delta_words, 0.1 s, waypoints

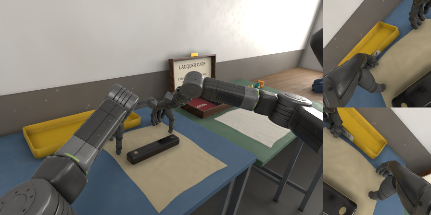R 38 417 721, 1 100 -2, -74 3 67, 65, tips 15 7 125, 21 87 126, 4 87 125, -13 87 122, -27 88 109. L -124 417 582, 1 100 -2, 52 -2 -85, 66, tips 15 -6 125, 21 -86 125, 4 -88 125, -12 -87 122, -27 -88 109. Base. Camera 432, 3 42 91, 100 -8 0

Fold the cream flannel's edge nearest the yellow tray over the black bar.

R right 2 down 3 near 1 tipaway 0 close 14t500509500i500491500m500493501r500494500l500495500 L right 1 down 2 near 2 tipaway 0 close 13t500491499i500507500m500507500r500506500l500504500 B500500500
